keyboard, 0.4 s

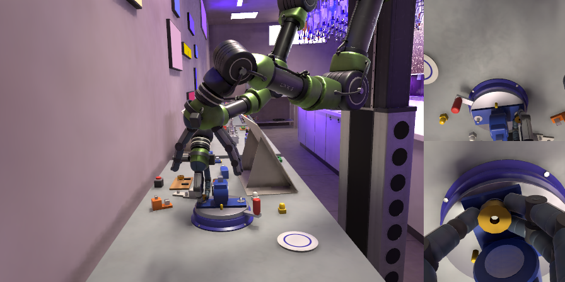R -45 342 929, 0 100 -1, 20 1 98, 21, tips 0 -21 146, 12 17 147, -12 17 147. L -21 182 683, 0 100 0, -96 0 28, 126, tips 0 75 145, 12 -74 147, -12 -74 147. Base. Camera 415, -1 18 98, 100 4 0

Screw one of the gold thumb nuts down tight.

R> z2 thumb 0 -10 2 index 0 8 2 middle 0 6 2
